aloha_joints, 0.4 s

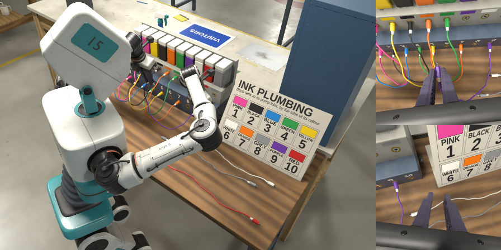R joints 114 18 -97 91 -89 84 -105, 536 -40 161, 38 -1 -92, -3 -100 -1, 26. L joints 139 53 -110 125 -77 93 -87, 403 253 200, 33 17 -93, 45 -89 -1, 13. Torso joints 328. Base. Camera -88 -870 1071, 39 62 -69, 86 -51 3
[2.428, 0.930, -1.911, 2.181, -1.343, 1.630, -1.519, 0.10, 1.982, 0.314, -1.689, 1.593, -1.557, 1.464, -1.834, 0.20, 0.328, 0.000, 0.000, 0.000]

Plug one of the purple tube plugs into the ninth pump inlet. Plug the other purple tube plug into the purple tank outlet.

[2.361, 0.863, -1.916, 2.095, -1.388, 1.577, -1.563, 0.00, 2.010, 0.446, -1.746, 1.612, -1.557, 1.519, -1.715, 0.20, 0.329, 0.000, 0.000, 0.000]
